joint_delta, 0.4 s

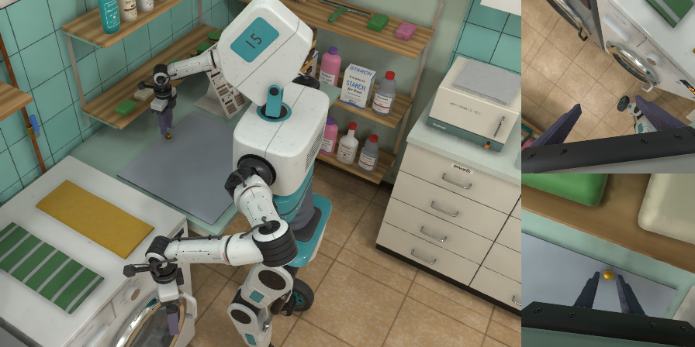R joints 89 26 -110 56 -79 73 25, 598 -236 855, 0 0 -100, 6 -100 0, 40. L joints 55 136 -78 130 101 -64 35, 150 517 947, 0 0 -100, 64 -77 -1, 128. Torso joints 385. Base. Camera -324 1156 2254, 24 -67 -71, -92 -39 5

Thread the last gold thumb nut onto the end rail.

R492497500490500496489500 B500500500
